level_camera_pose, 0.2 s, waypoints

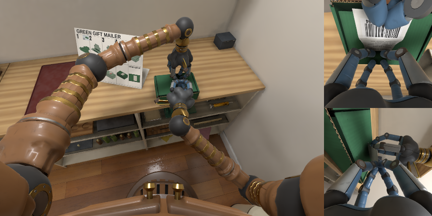R 102 562 508, 13 23 96, 67 -73 9, 3, tips 0 -11 178, 11 0 178, 1 12 178, -11 0 179. L 95 609 620, 0 100 2, -58 1 -81, 27, tips 0 23 178, 24 0 179, 0 -23 178, -23 1 178. Base. Head 1 57. Camera 704, 0 84 54, 100 0 0
R526641377513523596567427509003t500500500i500500500m500500500r500500500 L524652405500600502442501419027t500500500i500500500m500500500r500500500 B500500500 E500500

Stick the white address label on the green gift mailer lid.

R526641377513523596567427509000t500508495i491500495m500490494r513499493 L524653405500600501441501419029t500503501m499500500r500499500
